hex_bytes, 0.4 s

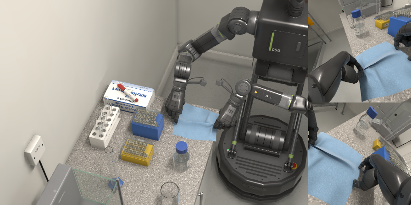R 42 1635 1308, 0 100 0, -35 0 -94, 26, tips 15 19 124, 15 75 125, 6 44 74, -10 40 66, -21 39 60. L 207 1635 1251, -34 93 13, 35 -1 94, 0, tips 15 -40 123, 17 -54 124, 7 -45 62, -10 -43 56, -22 -42 51. Camera 1650, -3 76 65, 100 4 0

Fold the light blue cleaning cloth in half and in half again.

8247F67FF800800800BA9800800800800800800800800800800800800800800800800800800800800800FFF800800800800800800800800800800800800800800800
